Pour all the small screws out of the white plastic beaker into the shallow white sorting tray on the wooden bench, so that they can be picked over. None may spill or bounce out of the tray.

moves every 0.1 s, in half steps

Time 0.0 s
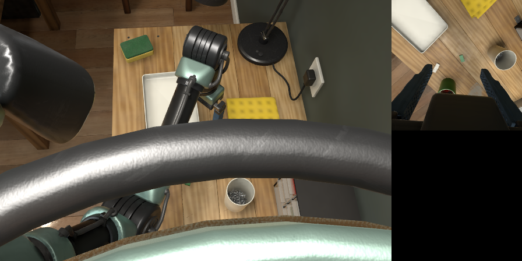C566 R506689345501600500576499435080e476651280

hold
R502502494504500496500
R507504484509502493500
R512506475513502487500
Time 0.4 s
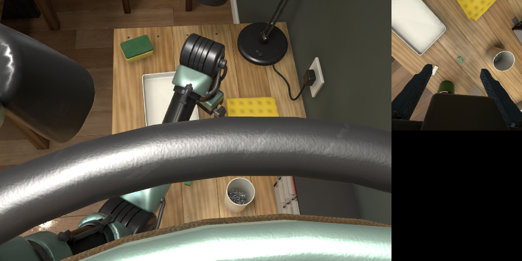C566 R507690342505600504576499435080e475652277

R514506471515502485500
R514506469517504483500
R514506467519504481500
R517508463519504479500
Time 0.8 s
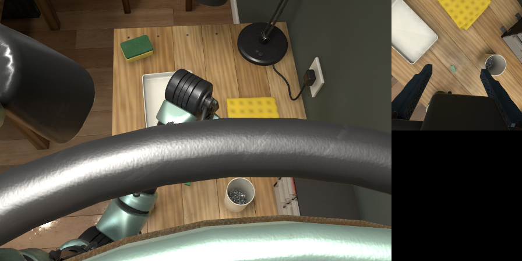C566 R510691335518597518574498433080e465659266

R519508461522504477500
R519506457524504476500
R519506455524504476500
R521506453524504478500
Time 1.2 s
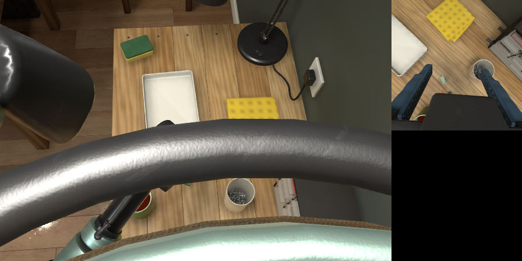C566 R514693326536587534571498430080e446662253

R519504455524504476500
R519502455522504475500
R517502457522504477500
R517502459524504478500
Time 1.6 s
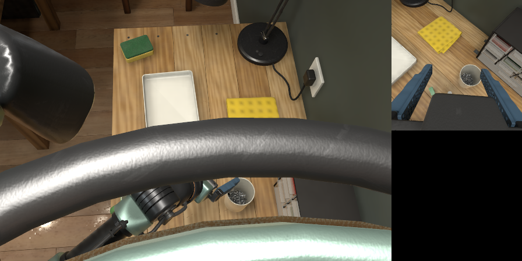C566 R519693316551573546569498428080e429658242

R517502459522504477500
R515502463519504479500
R514500467519504481500
R512500471517502485500
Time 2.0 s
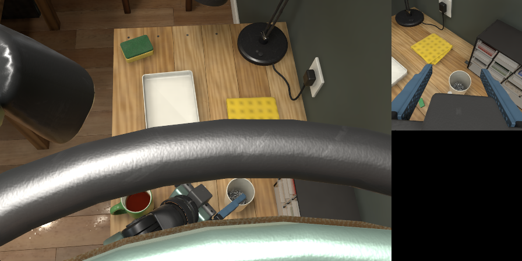C566 R522693308562556555567499426080e419653234

R510500473513502487500
R507500480509502491500
hold
R500500498
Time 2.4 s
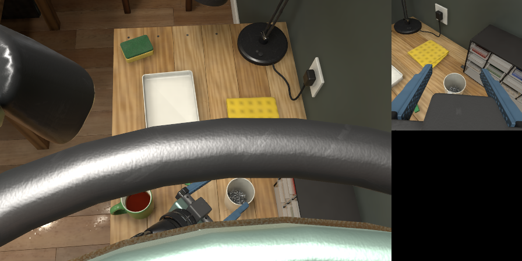C566 R523693304565550557566499425080e418651229

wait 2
R500502502
R500512502e496512506
R500524500e496526506
R500534500e498536502
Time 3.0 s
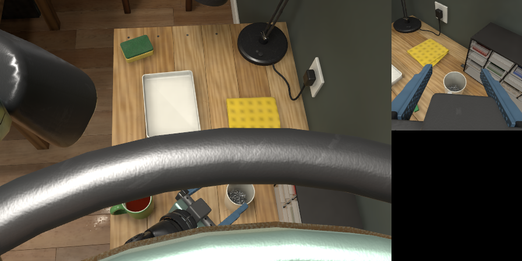C566 R523696304565550557566499425080e417654230

R500542500e500540500
R500552500e502542498
R500548500e502542498
R500544500e500540500
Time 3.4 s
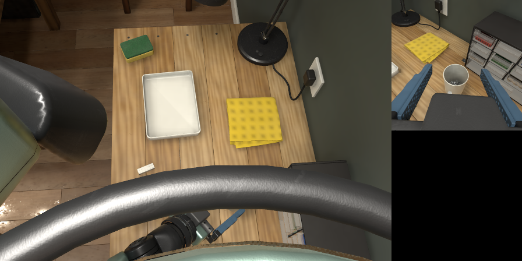C566 R523706304565550557566499425080e417663230

R500538500e498538500
R500538500e500538500
R500536500e500538500
R500538500e500538500
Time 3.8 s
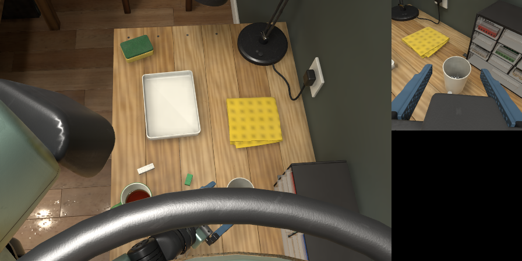C566 R523715304565550557566499425080e417671230

R500538500e500538500
R500538500e500538500
R500536500e498538500
R500536500e498538500
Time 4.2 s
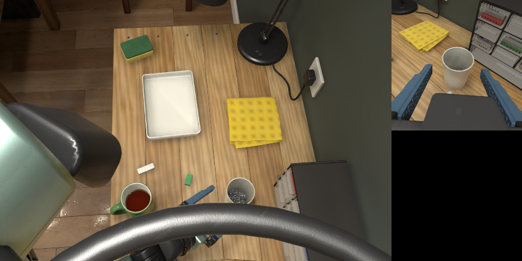C566 R523724304565550557566499425080e417680230

R500540500e500538500
R500538500e500538500
R500536500e500538500
R500536500e498538500
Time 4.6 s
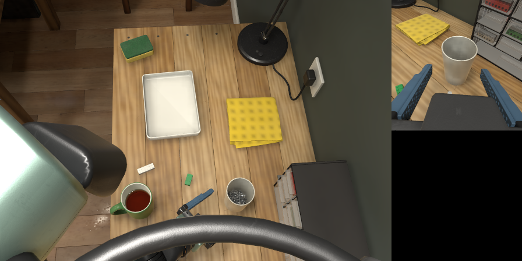C566 R523732304565550557566499425080e417688230

R500536500e498538500
R500528500e498538500
R500516500
hold
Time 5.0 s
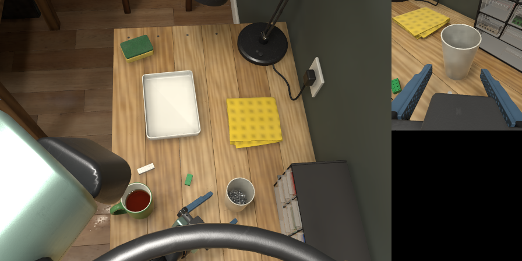C566 R523738304565550557566499425080e417695230

hold
hold
hold
R507506509
R517512517
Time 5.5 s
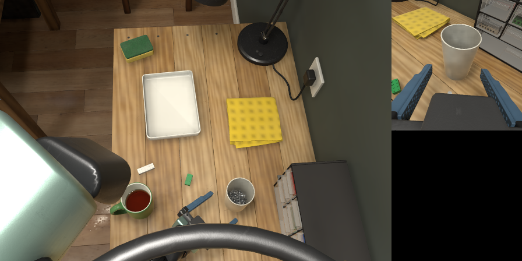C566 R524738305565550557566499425080e418696230

R523516520
R525518520
R524520524
R526522526
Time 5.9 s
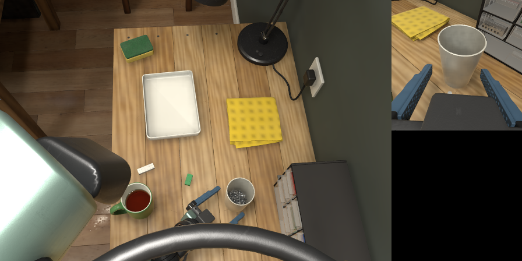C566 R528742309565550557566499425080e424699235

R524522524
R523522522
R521520517
R519514515
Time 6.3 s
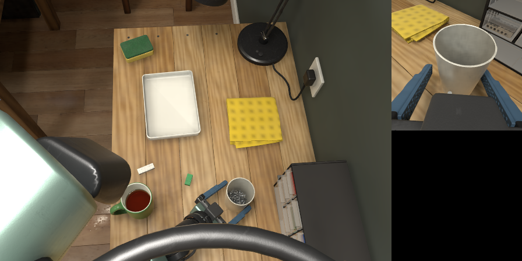C566 R534747315565550557566499425080e430702239

R511506509
hold
R500500500
hold
R500500500500500498495
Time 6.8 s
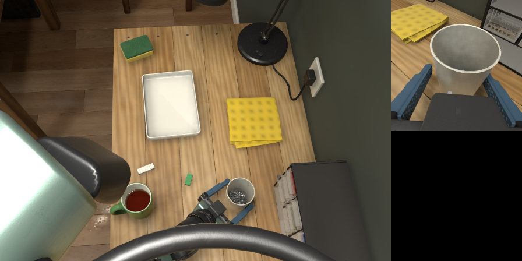C566 R536748316565550557566499425080e431703240

R504502500
R508504501
R508502501
hold
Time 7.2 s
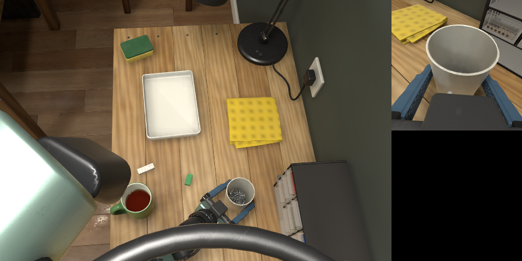C566 R537748316566550557566499425075e432703240

hold
R498500500500500500493
hold
hold
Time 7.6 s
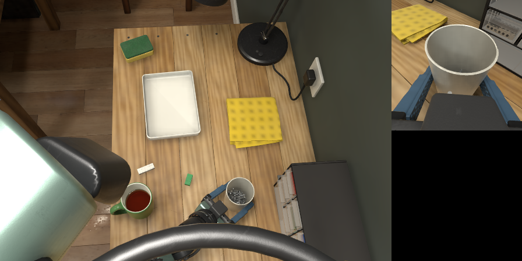C566 R537748316566550557566499425068e432703240

R500500500500500502493
hold
hold
hold
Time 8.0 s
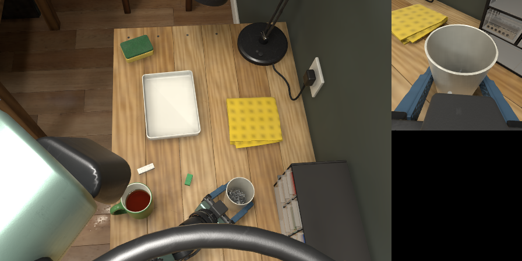C566 R537748316565550557566499425066e432703240

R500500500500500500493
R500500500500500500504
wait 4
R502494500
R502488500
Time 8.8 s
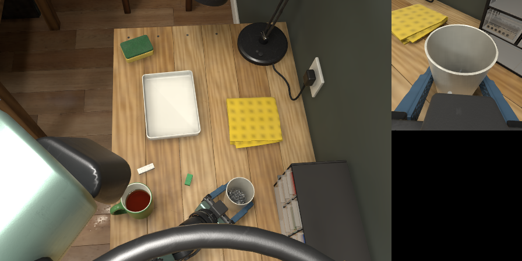C566 R537748316565550557566499425066e432703240

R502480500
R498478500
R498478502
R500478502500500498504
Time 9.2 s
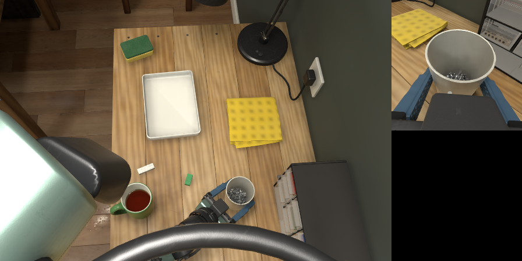C566 R537744316565550557566499425068e432703240

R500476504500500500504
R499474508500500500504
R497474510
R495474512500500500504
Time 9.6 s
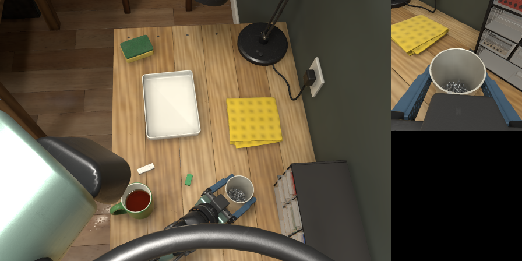C566 R537739317565550557566499425070e431703241

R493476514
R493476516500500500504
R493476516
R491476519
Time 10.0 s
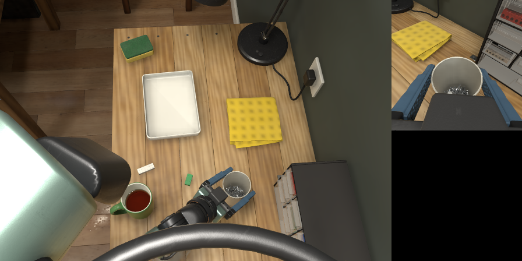C566 R535733321565550557566499425071e431703242

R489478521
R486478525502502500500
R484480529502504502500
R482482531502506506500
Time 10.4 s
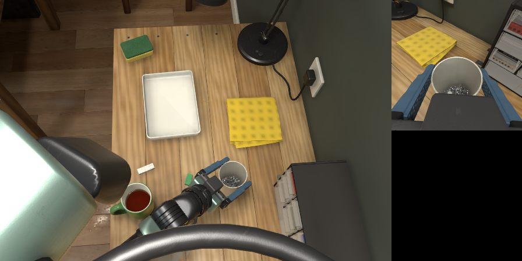C566 R532728326566551556565500424071e431703244

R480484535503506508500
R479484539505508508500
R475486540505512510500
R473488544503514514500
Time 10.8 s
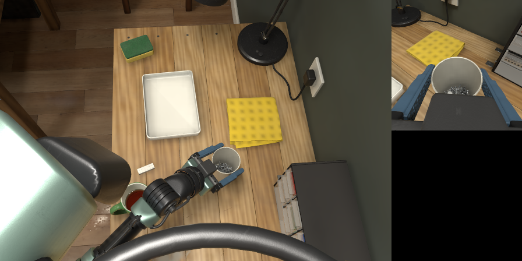C566 R527725334566554552559507419071e434704247

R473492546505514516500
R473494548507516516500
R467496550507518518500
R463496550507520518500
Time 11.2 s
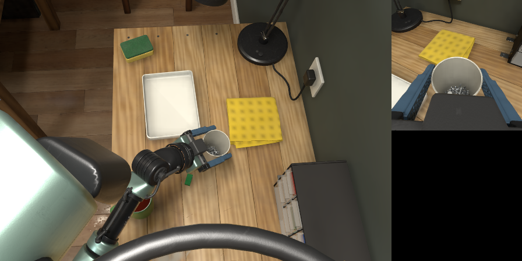C566 R521724345565561546546517413071e442706253

R465498550507520520500
R465498550507520522500
R465500550507522522500
R463504550507524522500
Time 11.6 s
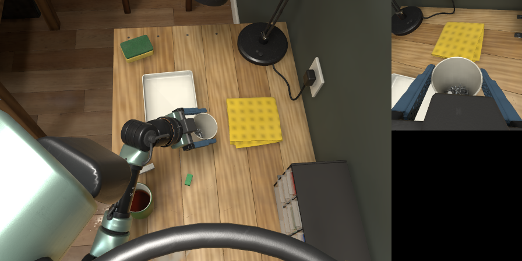C566 R513724356561569538528527408071e457705262

R460506551509524523500
R458508555509522523500
R458510555506522524500
R460508555506522524500
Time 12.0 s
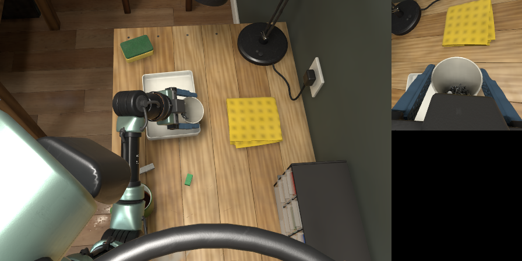C566 R504726368555577531505534406071e468699276

R460508551509522523500
R459510549509522521500e512474557
R461510547507520518500
R463510548507518518500
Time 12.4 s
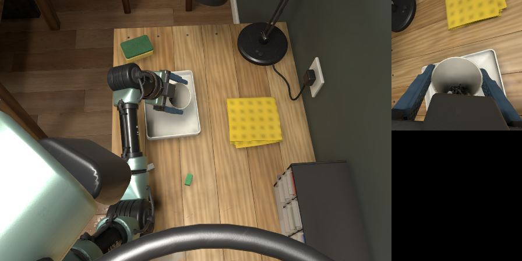C566 R495728379547584527484538409071e471693289

R465510544507516518500
R465510540505514516500
R465510538505514514500
R467512538505514514500
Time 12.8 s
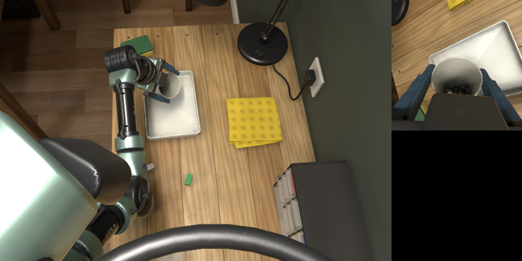C566 R487731388540588524468538413071e469687298

R472512536505510512500
R474510532503508510500
R474508530503508508500
R474508528503508508500
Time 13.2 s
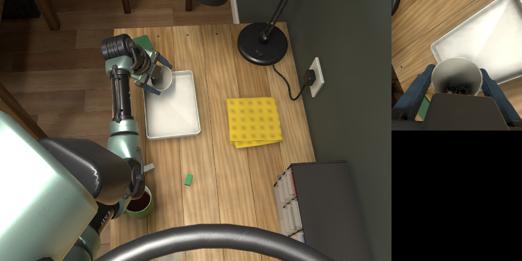C566 R481733395535591524459537417071e465681305

R478510525502506506500
R483510521502504504500
R485508517502502504500
R485508517502502504500
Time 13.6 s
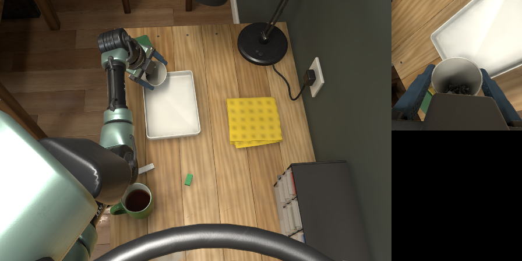C566 R477736400532592523454537419071e462676310

R489508515
R491508511
R493506510
R493506508500502500500
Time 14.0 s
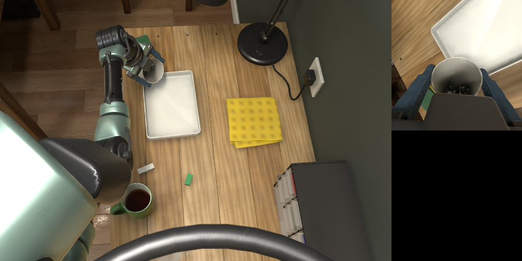C566 R475737403531592524453537420071e460673313

hold
hold
hold
hold
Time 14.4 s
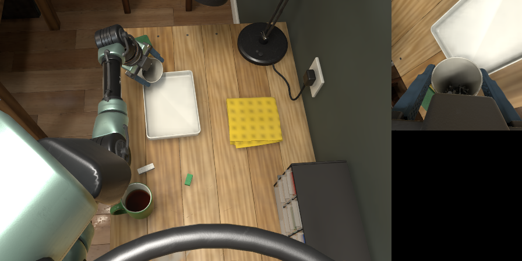C566 R474738404531592523452537420071e459672314

hold
R500500502500500502490
hold
hold
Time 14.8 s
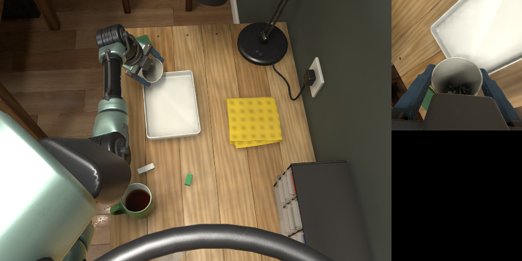C566 R474738404531592523452536420071e459671314

hold
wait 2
R500494500
R500490500
R500488498
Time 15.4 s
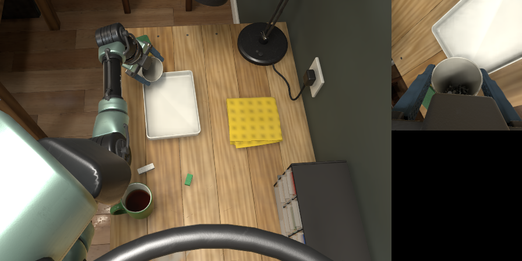C566 R474737404531592523452536420071e459672314

R500486498
R502484500
R502482502500498498500
R502482500
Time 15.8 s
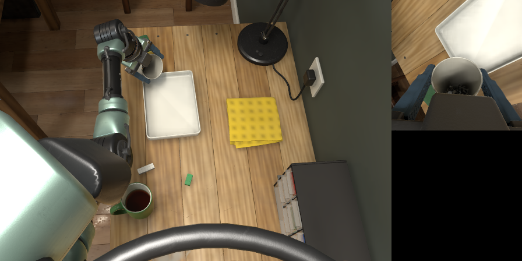C566 R474733404532592523453537420071e460672314

R504484498500498496500
R504484496498496496500
R504484496498494494500
R506482494499492492500
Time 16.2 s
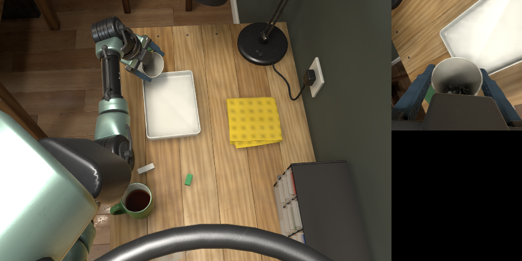C566 R475730403534591524457538418071e461673313

R507482492499490492500
R506484494497490490500
R509486493497488488500
R509486493497486486500
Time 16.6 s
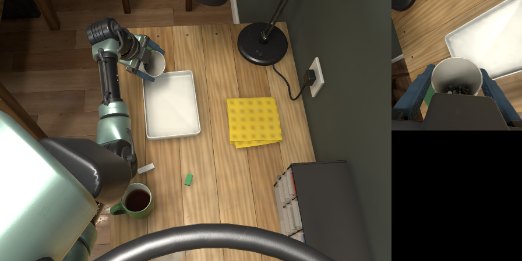C566 R477726402540588525468539414071e462675311

R509488491495484484500
R511488493495482482500e513510491
R513488491495482482500
R513490491495482482500
